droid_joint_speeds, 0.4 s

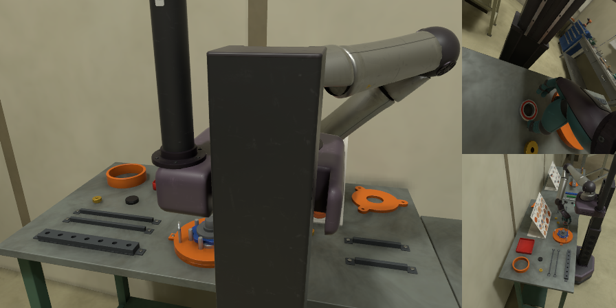R joints 49 84 38 122 -64 45 -114, 213 20 47, 1 3 -100, -92 39 1, 64, tips 15 9 124, 23 87 125, 6 87 125, -10 40 66, -21 39 60. Torso joints 914. Base. Camera -562 -92 586, 89 28 -36, 29 -96 -1

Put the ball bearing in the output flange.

[0.01, 0.01, 0.01, -0.01, 0.01, 0.01, 0.00, 0.41, 0.000, 0.003, 0.000, 0.000, -0.010, 0.000, 0.000, -0.008, -0.002, -0.002, 0.000, 0.001, 0.001, 0.002, 0.001, 0.000, 0.000, 0.000, 0.000]
